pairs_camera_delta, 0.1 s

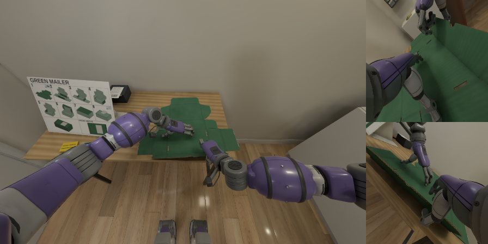R 101 151 595, -9 38 92, -31 -89 34, 29, tips 16 16 107, 16 77 107, 6 44 74, -10 40 66. L -30 81 685, 0 53 85, -100 4 -3, 96, tips 15 36 106, 23 -128 108, 4 -130 108, -13 -131 104. Base. Head 0 52. Camera 1398, 0 -62 -79

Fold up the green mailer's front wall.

R: position x=+0 y=-3 z=+0 grip=+1 thumb thumb_x=+0 thumb_y=+0 thumb_z=+0 index index_x=+0 index_y=+0 index_z=+0 middle middle_x=+0 middle_y=+0 middle_z=+0 ring ring_x=+0 ring_y=+0 ring_z=+1 | L: position x=+0 y=-1 z=+10 rotation rx=-2.9 ry=-0.1 rz=+0.0 thumb thumb_x=+0 thumb_y=+0 thumb_z=+0 index index_x=-1 index_y=-1 index_z=-1 middle middle_x=+0 middle_y=+0 middle_z=+0 | head pan=+0.0 tilt=-0.1
